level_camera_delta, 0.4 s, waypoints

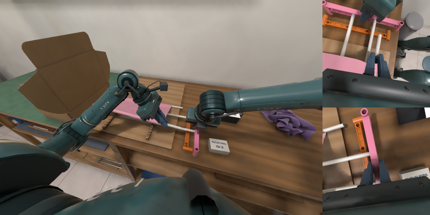R 160 377 306, 11 91 40, 97 0 -26, 15. L 14 335 283, 56 81 -15, -27 1 -96, 9. Base. Head 15 42. Camera 431, 0 67 74, 100 0 0

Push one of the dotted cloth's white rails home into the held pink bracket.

R491499523501500501485 L494511475500500500491 B499500500 E500500
